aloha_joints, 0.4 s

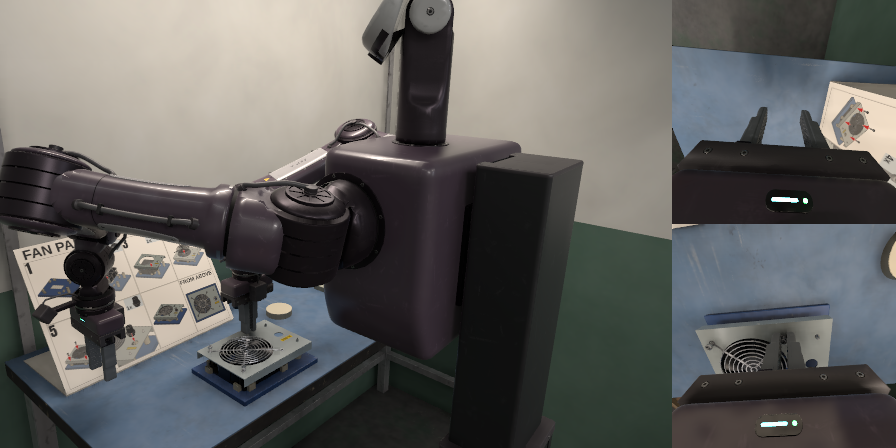R joints 98 13 -115 90 -67 7 -13, 472 -30 69, 0 0 -100, -1 -100 0, 8. L joints 103 41 -124 86 -65 11 44, 534 270 81, 0 0 -100, 100 -1 0, 45. Torso joints 734. Base. Camera -313 646 622, 60 -75 -29, -77 -63 3
[1.802, 0.717, -2.161, 1.505, -1.143, 0.197, 0.769, 0.41, 1.703, 0.227, -2.011, 1.571, -1.162, 0.124, -0.223, 0.07, 0.734, 0.000, 0.000, 0.000]

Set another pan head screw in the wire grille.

[1.801, 0.717, -2.161, 1.504, -1.143, 0.197, 0.769, 0.41, 1.703, 0.233, -2.011, 1.571, -1.155, 0.126, -0.236, 0.20, 0.734, 0.000, 0.000, 0.000]
